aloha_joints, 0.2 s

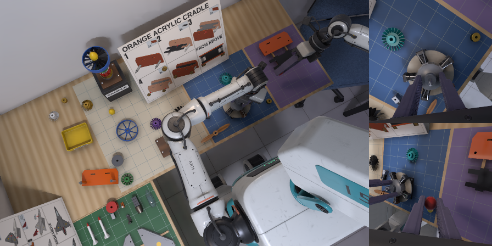R joints 89 74 -97 104 -65 69 -158, 419 -273 126, -1 50 -87, 1 -87 -50, 25. L joints 83 -1 -94 86 83 -86 38, 392 -79 73, 0 0 -100, -76 -65 0, 38. Torso joints 372. Base. Camera 228 259 1124, 17 -9 -98, -45 -89 0
[1.449, -0.013, -1.642, 1.500, 1.453, -1.497, 0.660, 0.29, 1.547, 1.295, -1.687, 1.820, -1.131, 1.206, -2.751, 0.19, 0.372, 0.000, 0.000, 0.000]

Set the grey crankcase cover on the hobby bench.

[1.449, -0.011, -1.642, 1.505, 1.453, -1.497, 0.663, 0.00, 1.547, 1.295, -1.687, 1.820, -1.131, 1.206, -2.751, 0.00, 0.372, 0.000, 0.000, 0.000]
